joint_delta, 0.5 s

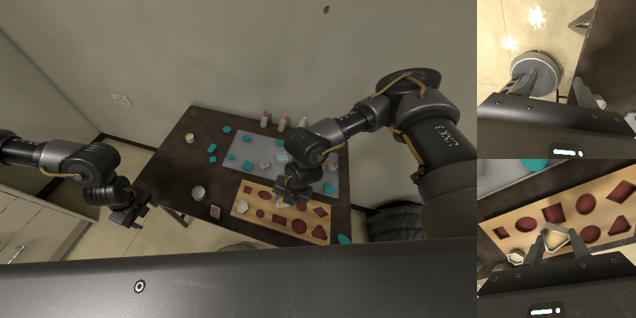R joints 85 24 -116 133 -72 -22 43, 334 -185 86, 0 0 -100, -44 -90 0, 48. L joints 87 47 -124 139 -66 -27 61, 306 306 86, 0 0 -100, 90 -44 0, 70. Torso joints 754. Base. Camera 121 -4 688, 56 -3 -83, -5 -100 0

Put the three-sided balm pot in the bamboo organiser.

R500501500502500499501492 L500498501499500501502500 B500500430
